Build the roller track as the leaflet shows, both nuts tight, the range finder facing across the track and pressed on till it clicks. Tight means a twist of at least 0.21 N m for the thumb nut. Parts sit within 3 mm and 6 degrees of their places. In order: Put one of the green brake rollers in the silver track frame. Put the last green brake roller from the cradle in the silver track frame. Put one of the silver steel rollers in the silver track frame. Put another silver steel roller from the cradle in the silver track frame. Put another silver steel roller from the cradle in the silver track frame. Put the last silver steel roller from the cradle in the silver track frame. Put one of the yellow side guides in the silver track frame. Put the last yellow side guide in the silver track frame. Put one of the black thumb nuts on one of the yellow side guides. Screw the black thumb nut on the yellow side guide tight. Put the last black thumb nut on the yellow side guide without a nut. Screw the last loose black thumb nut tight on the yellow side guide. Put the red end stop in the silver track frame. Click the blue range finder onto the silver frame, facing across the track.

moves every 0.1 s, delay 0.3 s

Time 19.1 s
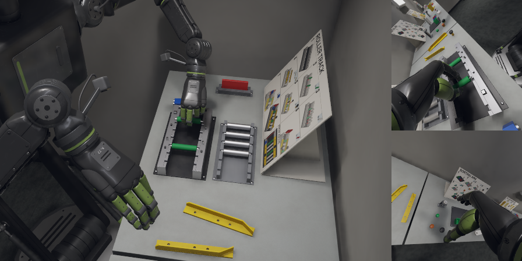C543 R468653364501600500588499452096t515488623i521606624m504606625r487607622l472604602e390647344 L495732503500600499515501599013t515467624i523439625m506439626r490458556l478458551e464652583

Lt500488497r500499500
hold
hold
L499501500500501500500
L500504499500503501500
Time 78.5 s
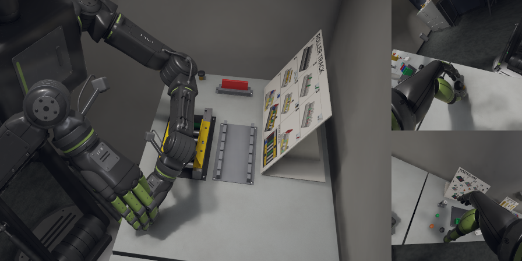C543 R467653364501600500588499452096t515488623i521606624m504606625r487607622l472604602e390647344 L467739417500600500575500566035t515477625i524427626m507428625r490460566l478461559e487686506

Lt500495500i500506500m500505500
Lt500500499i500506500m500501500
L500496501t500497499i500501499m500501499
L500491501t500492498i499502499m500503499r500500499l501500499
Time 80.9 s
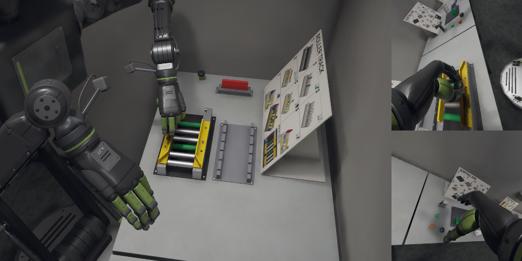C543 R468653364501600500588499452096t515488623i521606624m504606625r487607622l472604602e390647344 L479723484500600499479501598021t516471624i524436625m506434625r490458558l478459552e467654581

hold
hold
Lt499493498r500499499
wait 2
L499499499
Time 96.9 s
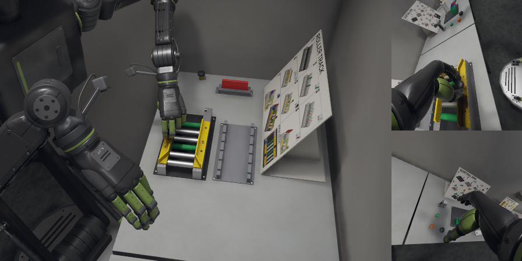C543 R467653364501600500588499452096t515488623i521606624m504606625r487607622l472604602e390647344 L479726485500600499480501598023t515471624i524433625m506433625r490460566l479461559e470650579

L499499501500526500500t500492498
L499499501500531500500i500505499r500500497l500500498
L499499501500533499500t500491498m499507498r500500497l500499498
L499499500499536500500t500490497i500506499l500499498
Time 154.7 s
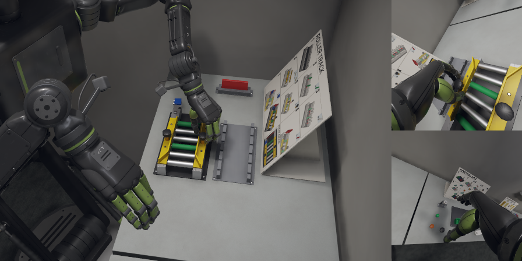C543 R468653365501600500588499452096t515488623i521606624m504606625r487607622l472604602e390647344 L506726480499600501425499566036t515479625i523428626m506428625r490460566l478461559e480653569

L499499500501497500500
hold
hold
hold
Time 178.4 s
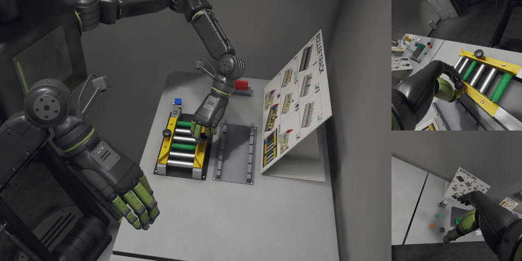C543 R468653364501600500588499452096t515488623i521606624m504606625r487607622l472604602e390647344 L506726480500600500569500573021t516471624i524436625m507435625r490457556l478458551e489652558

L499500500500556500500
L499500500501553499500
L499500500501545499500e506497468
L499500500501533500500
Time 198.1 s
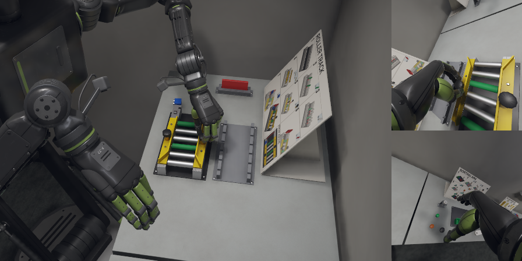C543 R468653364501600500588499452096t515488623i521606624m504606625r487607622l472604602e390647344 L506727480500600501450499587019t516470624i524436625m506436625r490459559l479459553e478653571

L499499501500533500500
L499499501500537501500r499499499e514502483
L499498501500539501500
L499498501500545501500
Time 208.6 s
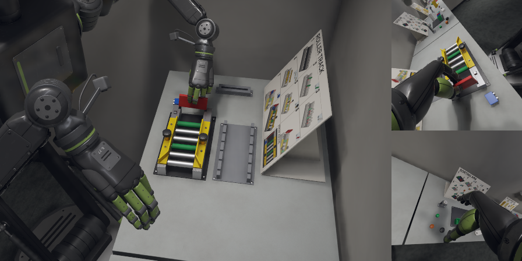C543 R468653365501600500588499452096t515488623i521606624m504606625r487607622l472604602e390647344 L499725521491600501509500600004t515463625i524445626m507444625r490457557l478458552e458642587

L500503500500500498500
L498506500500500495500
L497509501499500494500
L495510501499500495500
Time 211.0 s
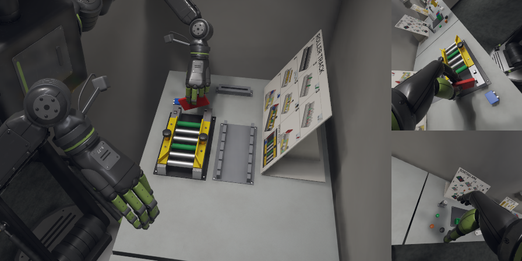C543 R467653365501600500588499452096t515488623i521606624m504606625r487607622l472604602e390647344 L498725521499600501509499600004t515463624i524445626m506444625r490457557l478458552e456641588

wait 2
L499494500
L499490500
L500491499500500504500
L500495499500500510500
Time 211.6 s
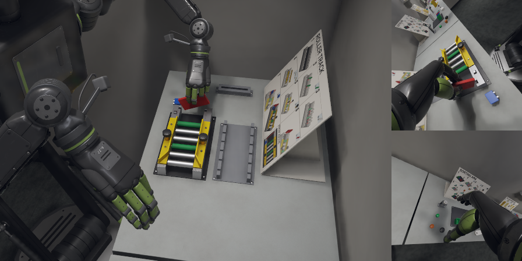C543 R468653365501600500588499452096t515488623i521606624m504606625r487607622l472604602e390647344 L498725521499600501509499600004t515463624i524445626m506444625r490457557l478458552e456641588

L502499499501499514500
L502501499502499515500
L501501499501499515500
L501501499501499515500
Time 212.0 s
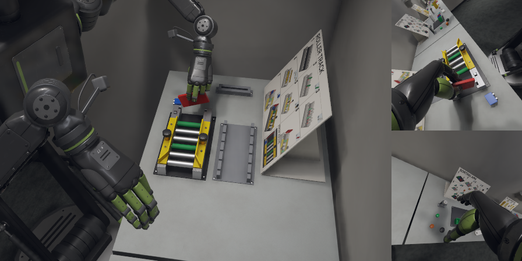C543 R467653365501600500588499452096t515488623i521606624m504606625r487607622l472604602e390647344 L498722521489599501509500600004t515463624i524445626m506444625r490457557l478458552e457641588

L501502499502499515500
L501503499502500514500
L500504500501500510500e514506490
L499504500e509503493
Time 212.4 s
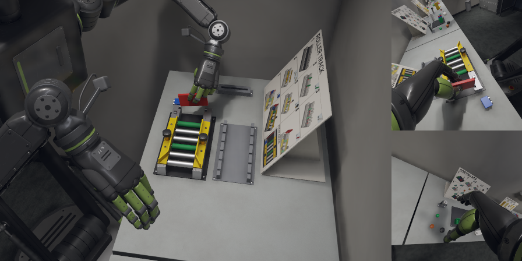C543 R468653365501600500588499452096t515488623i521606624m504606625r487607622l472604602e390647344 L499723521467594502507500600004t515463624i524445626m506444625r490457557l478458552e464646584

L500503500500500501500e504500497
hold
hold
hold
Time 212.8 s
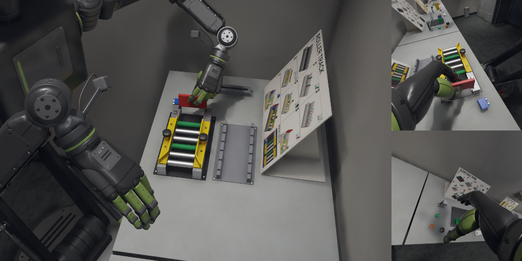C543 R468653365501600500588499452096t515488623i521606624m504606625r487607622l472604602e390647344 L499725521455589503507500600004t515463624i524445626m506444625r490457557l478458552e470649580

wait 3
L499499500501500504500
L500500499501500508500
L501501499501500507500
L500503499501500504500
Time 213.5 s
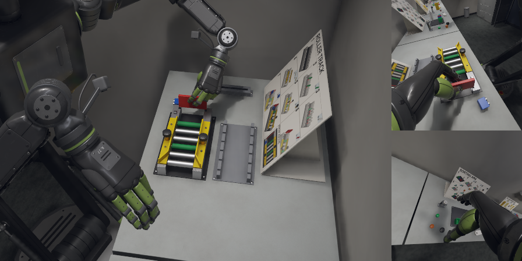C543 R468653365501600500588499452096t515488623i521606624m504606625r487607622l472604602e390647344 L499726521455589503507500600004t515463624i524445626m506444625r490457557l478458552e470649579

L499503500
L499503500
L501501500
L502501499t499492498
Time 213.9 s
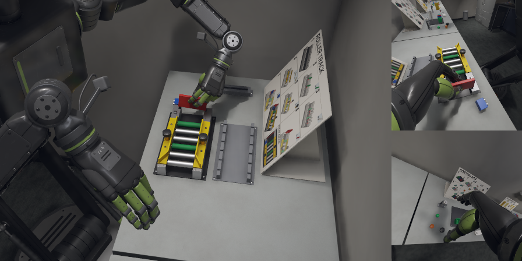C543 R468653365501600500588499452096t515488623i521606624m504606625r487607622l472604602e390647344 L499726521447585504507499600004t515463624i524445626m506444625r490457557l478458552e473651576

L500503499500500498500
L498506500499500495500
L496508501499500494500
L496508501499500495500
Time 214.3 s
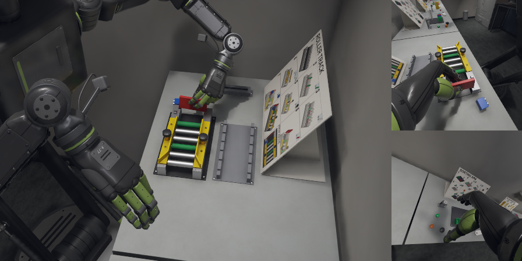C543 R467653365501600500588499452096t515488623i521606624m504606625r487607622l472604602e390647344 L500728521447585504507499600004t515464624i524445626m506444625r490457557l478458552e474652575

L496508500499500496500
L497506499
L498504500
L499501500
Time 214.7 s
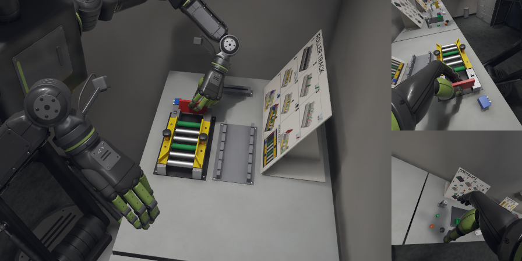C543 R467653365501600500588499452096t515488623i521606624m504606625r487607622l472604602e390647344 L499732521453588504507500600004t514463624i524445626m506443625r490457557l478458552e473651577

L499500500
hold
hold
Lt500496499i500503499m500502499
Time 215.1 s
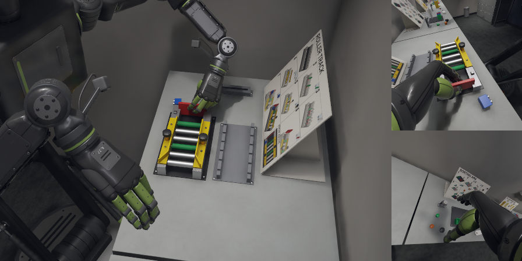C543 R468653364501600500588499452096t515488623i521606624m504606625r487607622l472604602e390647344 L499734521454589503507500600004t515463624i524445626m506444625r490457557l478458552e473652577

L499498500t499500500i500501500m500501500
L499494500t500502500i500498500m500498500
L498488500t500504500i500496500m500495500
L497478501500496499500t500510500i500487500m500489500r500500502l500500502
L495472504500489497500t500519499i500479499m500481500r500502504l500501504
L491478509501477493500t500515499r500501504
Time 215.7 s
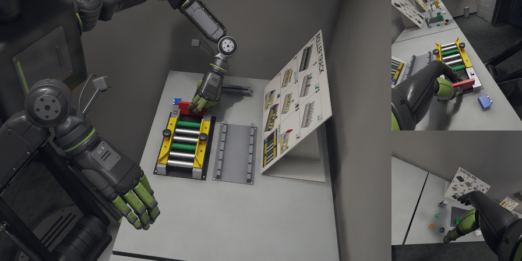C543 R468653365501600500588499452096t515488623i521606624m504606625r487607622l472604602e390647344 L499732521454589503507500600007t514466625i524444626m506442625r490457557l478458552e472652577

L487489513502464490500t500509500m500491500r500502506l501502504
L484496516504457488500
L484498515505458489500l501501503e448469518
L489498509504471493500t501500500r500500502e467478509
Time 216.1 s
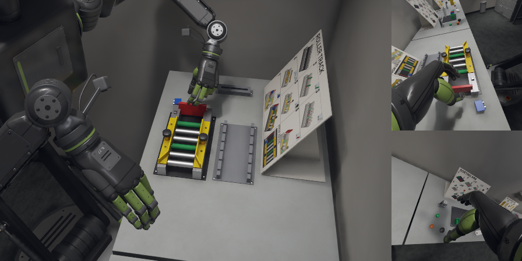C543 R468653365501600500588499452096t515488623i521606624m504606625r487607622l472604602e390647344 L497724523462592493482499598043t514482624i524424625m506424625r490459561l478459556e462645585

L495498503502484496500
L498499502502491498500l500500501
L497500503502492499500
L496499502502492498500
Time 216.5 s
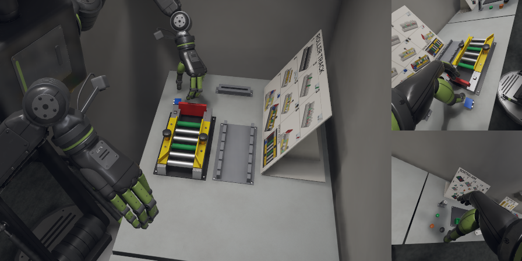C543 R467653365501600500588499452096t515488623i521606624m504606625r487607622l472604602e390647344 L492723528480597484436500577046t515484624i524423625m506423625r490460566l479461559e442632593

L496499503502492498500e499489498
L496499503502492498500e501488497
L495498501501493499500e497494499
L495498501501493499500e483509506
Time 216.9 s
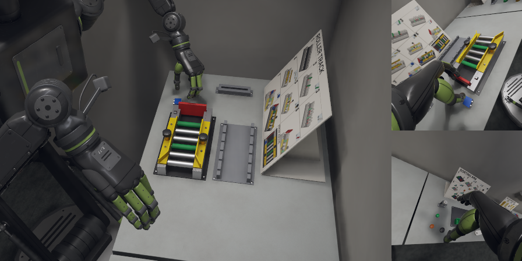C543 R468653365501600500588499452096t515488623i521606624m504606625r487607622l472604602e390647344 L491723529485598485427499568046t515483624i524423625m506423625r490460566l479461560e440627592

L497499502502492498500e477517509
L497499503502492498500
L495500505503488498500e479515505
L493500505505483498500e474522505
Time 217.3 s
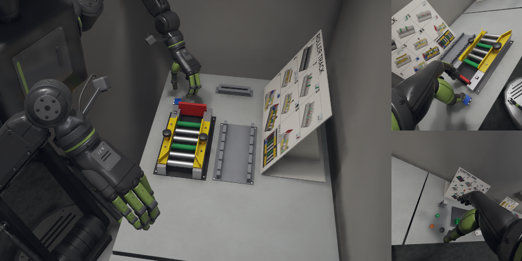C543 R468653364501600500588499452096t515488623i521606624m504606625r487607622l472604602e390647344 L490723530489598485420500559046t515483624i524423625m506423625r490460566l479461560e437626593

L494500505506479497500e474524505
L494500505506478497500e480523503
L493503506506477498500e487524502
Re499500500 L492509508507474499500e498526500
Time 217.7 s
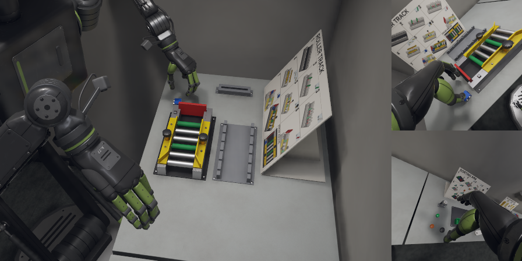C543 R468653365501600500588499452096t515488623i521606624m504606625r487607622l472604602e390647344 L488723532494599489409499541046t515483624i524423625m506423625r490460566l479461560e427634596

L494513507507476499500e514519499
L496512504505485499500e520510498
L498509501502494499500e516501499
L499506501501498500500e512498499
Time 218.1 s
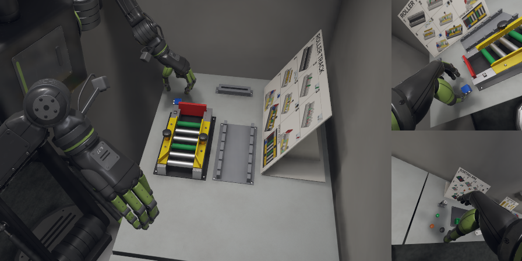C543 R467653365501600500588499452096t515488623i521606624m504606625r487607622l472604602e390647344 L485727535499600497400499506046t515483624i524423625m506423625r490460566l479461560e421645596

Le506497500
hold
hold
hold
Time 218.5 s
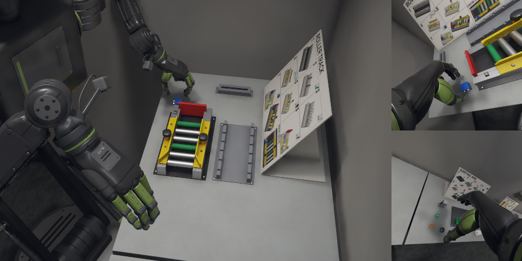C543 R468653365501600500588499452096t515488623i521606624m504606625r487607622l472604602e390647344 L485730536500600500400500496046t515483624i524423625m506423625r490460566l479461560e428647596

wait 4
L499500500
hold
hold
hold
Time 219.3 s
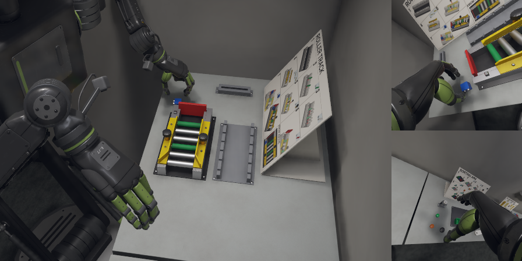C543 R467653365501600500588499452096t515488623i521606624m504606625r487607622l472604602e390647344 L485730536500600500400500496046t515483624i524423625m506423625r490460566l479461560e428646596

L500503499500503500500
L500508499500505500500e508496500
L499512499e517495498
L499513500e521495497
L500513500e521496497
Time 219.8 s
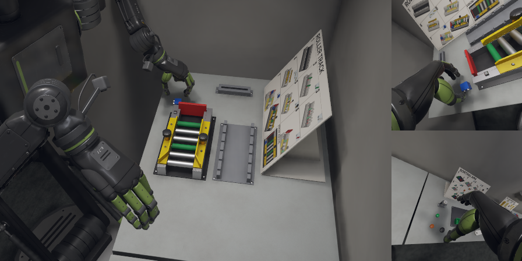C543 R467653365501600500588499452096t515488623i521606624m504606625r487607622l472604602e390647344 L485731536500600500400500498046t515483624i524423625m506423625r490460566l479461560e429646596

L499513500e522497496
L499510500e518498496
L499506500e512499497
L499503500e508499498
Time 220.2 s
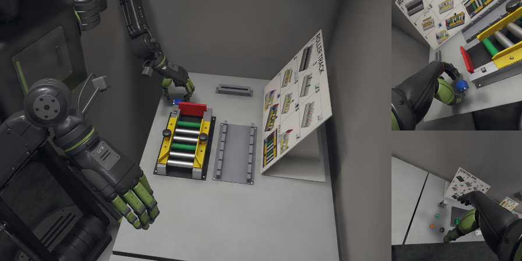C543 R467653365501600500588499452096t515488623i521606624m504606625r487607622l472604602e390647344 L485737536500600500400500501046t515483624i524423625m506423625r490460566l479461560e437644595

L499501500e506498499
Le504498499
hold
hold
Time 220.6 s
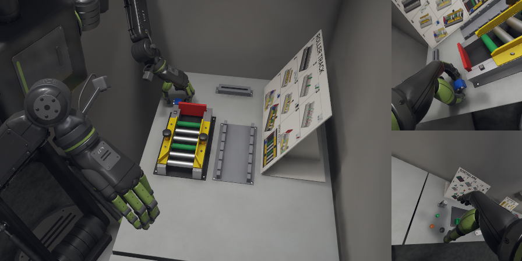C543 R468653365501600500588499452096t515488623i521606624m504606625r487607622l472604602e390647344 L485741536500600500400500501046t515483624i524423625m506423625r490460566l479461560e443644593

hold
Lt500495500i499504500m500505500
hold
Lt500495500i500504500m500505500
Lt500496500i500504500m500505500
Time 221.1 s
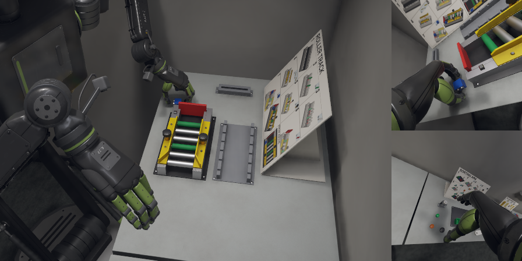C543 R468653365501600500588499452096t515488623i521606624m504606625r487607622l472604602e390647344 L485741536500600500400500501046t515483624i524423625m506423625r490460566l479461560e444643593

Lt500496500m500505500
Lt500496500i500503500m500505500
Lt500496500i500503500m500505500
Lt500496500i500503501m500505500
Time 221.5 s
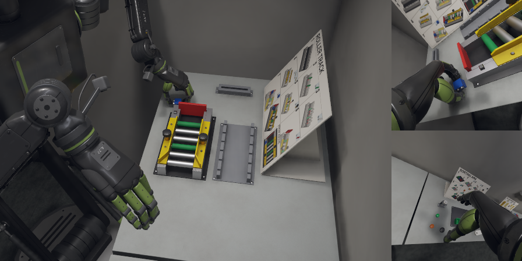C543 R468653365501600500588499452096t515488623i521606624m504606625r487607622l472604602e390647344 L485741536500600500400500501035t515478624i524427625m506429625r490460566l479461560e444643593

Lt499500500i500503501m501500500
Li500504500m500499500
L499497500i500506500
L499491500i500506500
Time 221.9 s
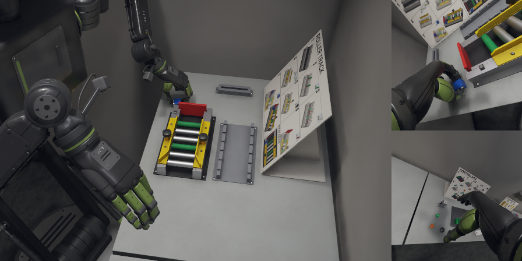C543 R468653365501600500588499452096t515488623i521606624m504606625r487607622l472604602e390647344 L485741536500600500400500501027t516475625i524431625m506434626r490460566l479461560e444643593

Re501500500 L499481500t501496499i500501499m500502499e486490504
L498471499t501491498i499501499m500504499r500500499l500500499e479485506
L498466498500508500500t502487497i499503498m500505498r500500497l501500497e470481506
L499465495500521500500t501487497i499506498m500505498
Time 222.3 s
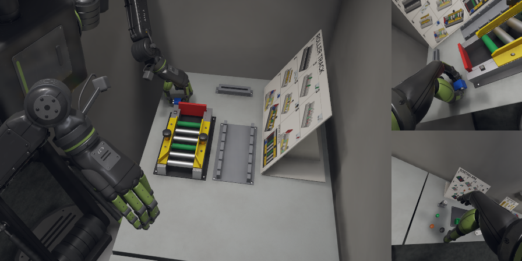C543 R468653365501600500588499452096t515488623i521606624m504606625r487607622l472604602e390647344 L485739536500600500400500501027t514476625i524436626m506433626r490460566l479461560e442643593

L499473493500533500500m500506498r500500497l501499497
L499485491499541499500r500500497l501500497
L500494491499541499500r500500497
L500498493499534500500r500500497l500500498
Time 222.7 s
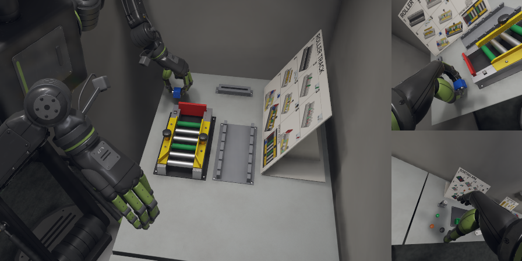C543 R467653365501600500588499452096t515488623i521606624m504606625r487607622l472604602e390647344 L485726535500600500401500515024t515473624i524435625m506434625r490460564l479461557e431634595

L500499494500529500500
L500499494500527500500r500499497l500500498
L499499494499527500500
L499499494499527500500l500499498e533484480
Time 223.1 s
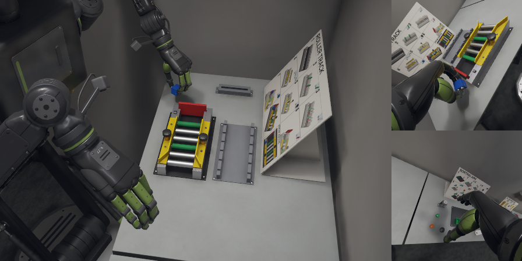C543 R467653365501600500588499452096t515488623i521606624m504606625r487607622l472604602e390647344 L485722532500600500425500566024t515474624i524435625m507435625r491460560l479461554e436620592

L498499493500528500500r499499498e529490482
L497500492500534500500
L498500492500541500500
L499499491500544500500r500498499l500499499
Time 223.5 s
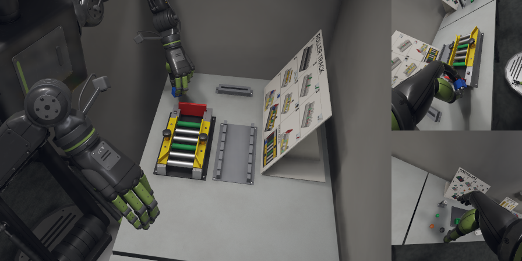C543 R468653364501600500588499452096t515488623i521606624m504606625r487607622l472604602e390647344 L485722529501600500458501591024t515474624i524435625m507435625r491459558l479460552e451611584

L498499490500545500500
L498499490499546500500
L498499490499545500500
L498498490500545500500
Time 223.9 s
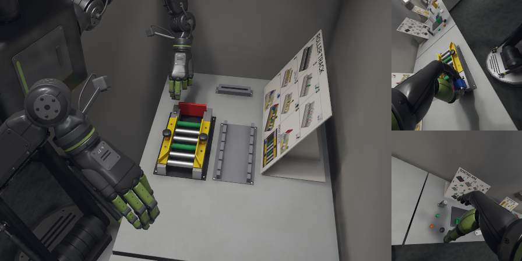C543 R468653365501600500588499452096t515488623i521606624m504606625r487607622l472604602e390647344 L485722525501600500515500599024t515474624i524435625m507435625r490458556l478459551e465609574

L498498489500545500500
L499499489500545500500
L499499490500545500500
L498500491499540500500
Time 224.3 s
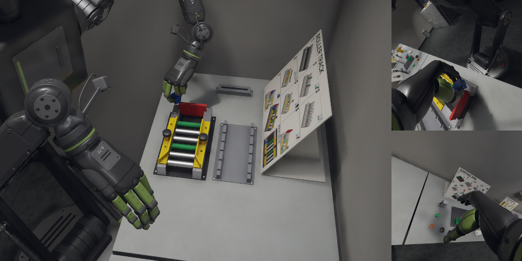C543 R468653365501600500588499452096t515488623i521606624m504606625r487607622l472604602e390647344 L484722521500600500575500566024t515474624i524435625m507435625r490457556l478458550e477612564

L498502492499533500500e514504472
L498506495500522500500e511509483
L498510498500510500500
L499509500500503500500
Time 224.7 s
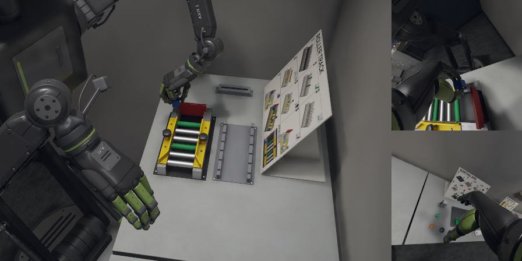C543 R468653364501600500588499452096t515488623i521606624m504606625r487607622l472604602e390647344 L485722517500600500600500506024t515474624i524435625m507435625r490457556l478458550e488612548

L500504501
hold
L499499500
hold
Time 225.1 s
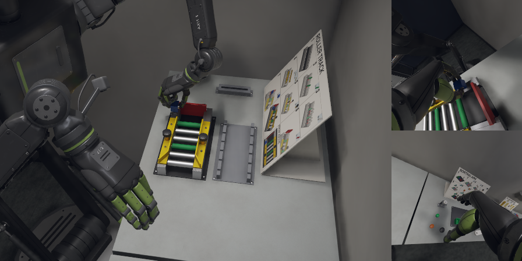C543 R467653364501600500588499452096t515488623i521606624m504606625r487607622l472604602e390647344 L484726515500600500599500485024t515474624i524435625m507435625r490457556l478458550e491615543

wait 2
L499501501499499500500
L499503502498499499500
L499504502
L499505501
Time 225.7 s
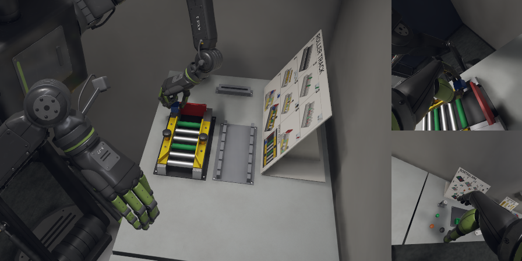C543 R467653364501600500588499452096t515488623i521606624m504606625r487607622l472604602e390647344 L484726515500600500599500485024t515474624i524435625m507435625r490457556l478458550e491616543

L499504500
L499503500
L499502500
L499501500
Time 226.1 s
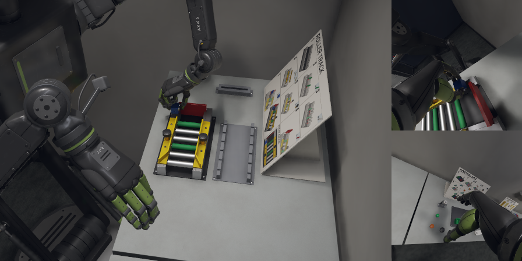C543 R467653364501600500588499452096t515488623i521606624m504606625r487607622l472604602e390647344 L484729516501600498599499486024t515474624i524435625m507435625r490457556l478458550e492617544

hold
hold
hold
L499501501t502480494i499509497m499510496r500500501l500500501
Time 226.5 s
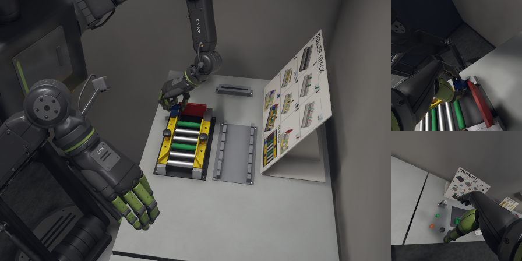C543 R467653364501600500588499452096t515488623i521606624m504606625r487607622l472604602e390647344 L484730516501600498599499486024t515474624i524435625m507435625r490457556l478458550e492618543

L499503501t503469488i498515495m499515493
L499504500t504466487i498516495m499516493
L499503500i498516495
L500504500r500500499
Lt504466486
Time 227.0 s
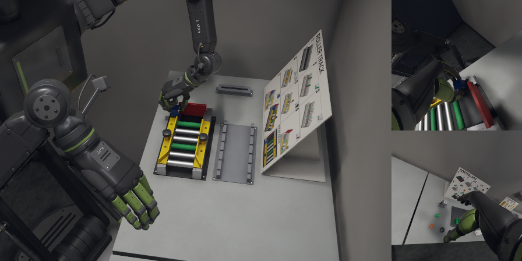C543 R467653364501600500588499452096t515488623i521606624m504606625r487607622l472604602e390647344 L484731516501600498599499486022t515473624i524436625m506435625r490457556l478458551e492618543

L500504500
hold
hold
L499502500
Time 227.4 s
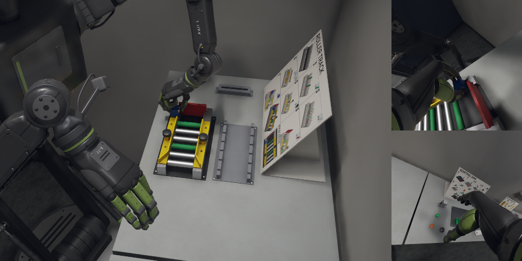C543 R467653364501600500588499452096t515488623i521606624m504606625r487607622l472604602e390647344 L484731516501600498599499486022t515473624i524436625m506436624r490457556l478458551e493619543

L499499500
L499498500500499500500
L499498500
hold
L499498500
